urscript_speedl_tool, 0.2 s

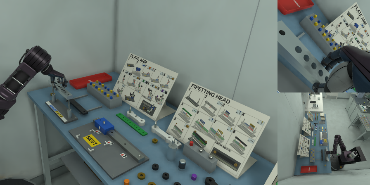R -399 647 1268, 14 98 -13, 78 -3 63, 28, tips 13 20 104, 20 60 105, 5 61 105, -9 36 47, -18 35 43. Base. Camera 800, 3 45 89, 100 -7 0

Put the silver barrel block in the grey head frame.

speedl(in_tool([0.000, -0.001, 0.018, 0.03, -0.03, -0.01]), a=5)
rq_move(213)
set_thumb([0.000, 0.000, 0.000])
set_index([0.000, 0.000, 0.000])
set_middle([0.000, 0.000, 0.000])
set_ring([0.000, 0.000, 0.000])
set_little([0.000, 0.000, 0.000])
set_base([0.000, 0.000, 0.00])
